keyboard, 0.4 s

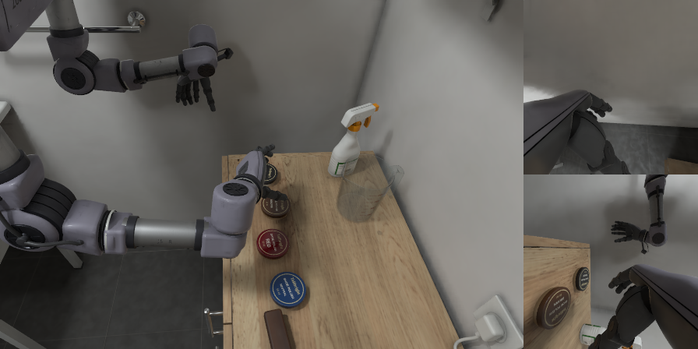R 47 580 529, 68 60 42, -45 -12 89, 92, tips 15 -7 124, 25 100 125, 5 100 125, -16 100 122, -39 98 105. L -161 626 886, 15 96 -24, 63 -28 -72, 96, tips 15 12 123, 26 -105 124, 5 -106 125, -16 -106 122, -40 -102 103. Camera 712, 3 73 68, 100 -4 0

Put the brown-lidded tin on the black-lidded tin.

R> f36 x1 L> f36
